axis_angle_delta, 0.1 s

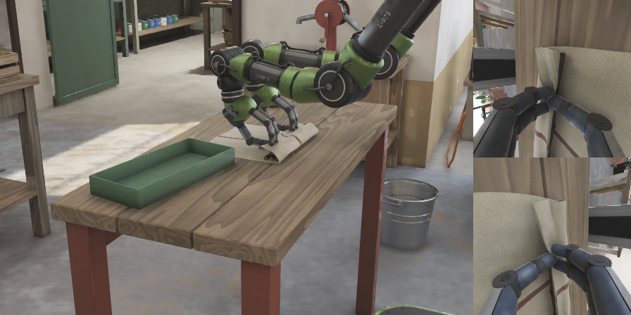R 496 -71 31, -74 -1 -67, -67 0 74, 0, tips 0 -4 143, 12 7 145, -12 7 145. L 495 78 31, -74 0 -67, 67 0 -74, 0, tips 0 4 142, 12 -8 145, -12 -8 145. Base. Camera -87 1468 511, 41 -85 -33, -90 -44 -1

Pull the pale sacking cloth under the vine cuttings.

right position: 0.1 0.0 0.1; rotation: 0.57 -0.82 -0.04 0.1; thumb: 0.0 0.9 -0.4; index: 0.0 -0.8 -0.3; middle: 0.0 -0.9 -0.3
left position: 0.0 0.0 0.1; rotation: 0.42 -0.89 0.17 0.1; thumb: 0.0 -0.9 -0.4; index: 0.0 0.9 -0.3; middle: 0.0 0.8 -0.3
base: 0.0 0.0 0.0
